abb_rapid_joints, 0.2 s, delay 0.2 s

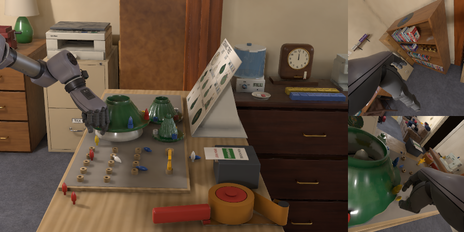R joints -39 9 100 -32 -68 110, 140 -426 924, 0 0 -100, 0 -100 0, 13, tips 15 27 124, 22 66 126, 5 44 74, -11 40 66, -27 38 59. L joints -5 128 127 86 -36 55, 488 386 1467, 0 0 -100, -100 0 0, 96, tips 15 12 123, 26 -105 124, 5 -106 125, -16 -106 122, -40 -102 103. Torso joints 803. Base. Camera -838 -1246 1439, 82 46 -34, 50 -87 3
T_ROB_R: MoveAbsJ [-39.0,9.3,99.5,-32.1,-67.7,110.0], vmax, fine, tool0;
T_ROB_R: g_MoveTo 13.2;
T_ROB_R: Set_thumb [15.2,26.6,124.3];
T_ROB_R: Set_index [22.2,66.1,125.7];
T_ROB_R: Set_middle [5.0,43.5,74.2];
T_ROB_R: Set_ring [-11.3,39.9,65.9];
T_ROB_R: Set_little [-27.1,37.8,59.3];
T_ROB_L: MoveAbsJ [-5.1,128.3,127.4,85.8,-35.7,54.7], vmax, fine, tool0;
T_ROB_L: g_MoveTo 96.0;
T_ROB_L: Set_thumb [15.0,12.0,123.1];
T_ROB_L: Set_index [25.9,-105.4,124.4];
T_ROB_L: Set_middle [5.0,-106.2,125.3];
T_ROB_L: Set_ring [-16.1,-106.3,121.7];
T_ROB_L: Set_little [-39.7,-102.0,103.2];
Set_torso [803.5];
Set_base [0.0,0.0,0.0];

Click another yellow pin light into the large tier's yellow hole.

T_ROB_R: MoveAbsJ [-37.1,8.5,93.5,-33.7,-64.1,112.1], vmax, fine, tool0;
T_ROB_R: Set_thumb [15.5,26.3,124.3];
T_ROB_R: Set_index [22.5,66.0,125.8];
T_ROB_R: Set_middle [5.0,43.5,74.3];
T_ROB_R: Set_ring [-11.4,39.8,65.9];
T_ROB_R: Set_little [-27.3,37.7,59.4];
Set_base [-0.1,0.2,0.0];
